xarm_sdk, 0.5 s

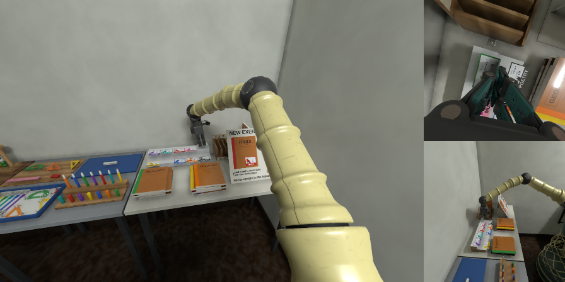R 938 -415 116, -3 -19 -98, -95 32 -3, 0. Base. Head -29 28. Camera 131 -44 607, 77 -43 -47, -48 -88 0
arm.set_servo_cartesian([938.3, -415.0, 115.6, -178.2, -10.8, -109.0])
arm.set_gripper_position(2)
base.move(0.0, 0.0, 0.0)
head.move(-29.0, 28.1)

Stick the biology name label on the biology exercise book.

arm.set_servo_cartesian([936.5, -416.5, 135.6, -178.3, -8.2, -109.0])
arm.set_gripper_position(3)
